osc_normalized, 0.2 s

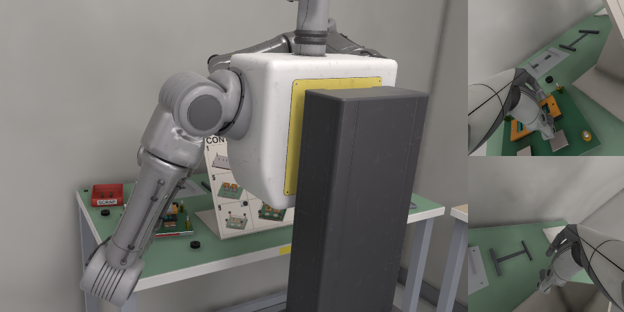R 585 -141 216, 0 0 -100, 56 -83 0, 18, tips 16 26 122, 17 74 124, 7 47 80, -11 44 71. L 477 129 53, -3 -17 -99, -97 25 -1, 22, tips 15 -24 122, 18 -76 124, 7 -48 68, -11 -47 60. Base. Camera -638 564 589, 83 -48 -30, -49 -87 4

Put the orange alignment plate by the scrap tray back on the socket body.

[0.000, 0.000, 0.000, 0.000, 0.000, 0.000, 0.64, 0.000, 0.000, 0.000, 0.000, 0.000, 0.000, 0.000, 0.000, 0.000, 0.000, 0.000, 0.000, 0.015, 0.008, -0.025, 0.070, -0.052, 0.000, 0.87, 0.000, 0.000, 0.000, 0.000, 0.000, 0.000, 0.000, 0.000, 0.000, 0.000, 0.000, 0.000, 0.000, 0.000, 0.000]
